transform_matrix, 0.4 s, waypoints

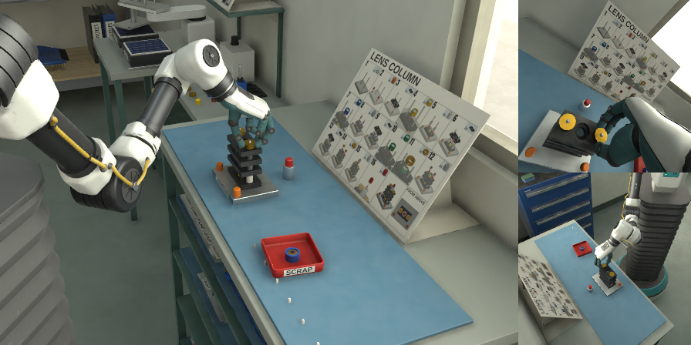R 537 -342 1010, 1 1 -100, 50 -87 0, 19, tips 13 29 124, 24 63 125, 6 62 125, -10 41 57, -22 41 52. Base. Camera -526 -709 1593, 82 27 -51, 31 -95 1
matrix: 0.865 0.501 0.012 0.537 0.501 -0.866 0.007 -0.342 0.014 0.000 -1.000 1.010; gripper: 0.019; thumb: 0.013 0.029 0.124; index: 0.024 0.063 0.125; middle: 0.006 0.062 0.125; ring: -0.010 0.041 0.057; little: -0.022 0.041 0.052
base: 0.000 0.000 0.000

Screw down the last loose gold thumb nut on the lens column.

matrix: 0.962 -0.274 -0.001 0.539 -0.274 -0.962 0.001 -0.341 -0.001 -0.001 -1.000 1.009; gripper: 0.004; thumb: 0.017 0.034 0.123; index: 0.024 0.060 0.124; middle: 0.006 0.062 0.124; ring: -0.010 0.042 0.056; little: -0.021 0.041 0.052
